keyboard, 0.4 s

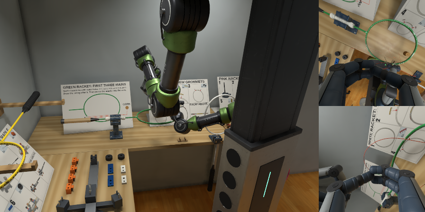R 24 536 1245, -41 7 91, 26 96 5, 0, tips 0 -4 128, 12 4 130, -12 5 130. L -34 497 1222, -10 100 0, 86 8 50, 0, tips 0 4 128, 12 -4 129, -12 -4 130. Base. Camera 1561, 1 42 91, 100 -3 0

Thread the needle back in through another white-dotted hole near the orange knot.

L> z38 thumb 0 25 3 index 0 -23 2 middle 0 -23 2
